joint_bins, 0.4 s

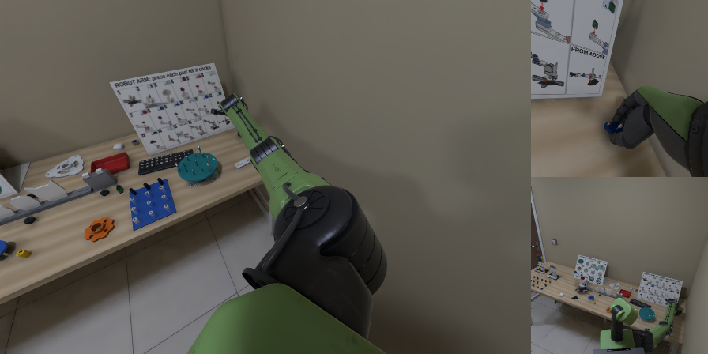R joints 48 40 45 -74 46, 577 -625 22, 0 0 -100, 32 -95 0, 18, tips 15 29 125, 24 62 125, 7 62 125, -10 41 57. Torso joints 602. Base. Head -58 50. Camera 91 -66 553, 34 -54 -77, -85 -53 0

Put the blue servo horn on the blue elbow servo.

124 114 162 124 100 9 128 128 128 128 128 128 128 128 128 128 129 128 128 128 128 128 128 128
